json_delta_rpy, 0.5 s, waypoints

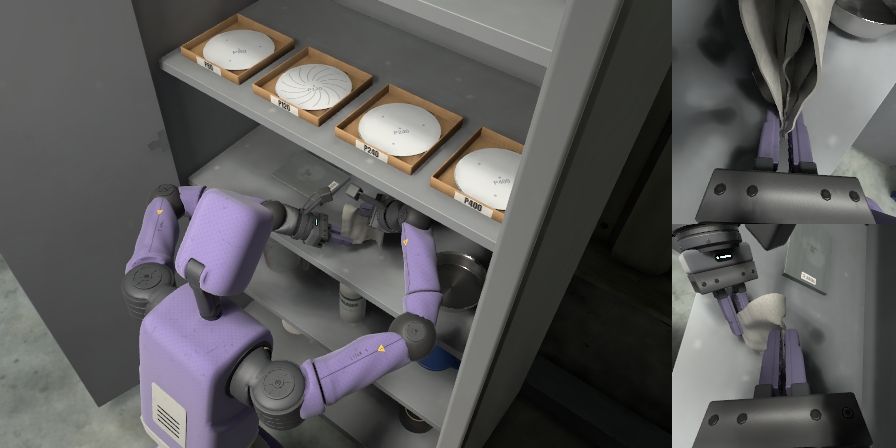R 511 -14 139, 20 79 -58, 79 22 57, 3. L 492 20 40, 57 -69 -44, -77 -64 0, 8. Camera -225 -531 1110, 51 42 -75, 63 -78 0

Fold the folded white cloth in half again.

{"right": {"position": {"x": -0.8, "y": 0.3, "z": 0.6}, "grip": 0.08}, "left": {"position": {"x": 6.5, "y": 7.7, "z": 0.0}, "rotation": {"roll": -0.6, "pitch": -0.1, "yaw": 0.1}, "grip": 0.13}}
